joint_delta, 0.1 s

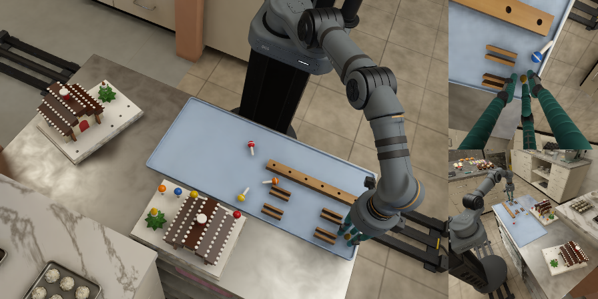R joints -49 11 69 46 -22 77 -46, 568 422 21, 0 0 -100, -87 48 0, 28. Torso joints 754. Base. Camera 1061 177 1008, -50 -16 -85, -43 90 8

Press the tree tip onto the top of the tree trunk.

R501499502497499501500500 B500500500
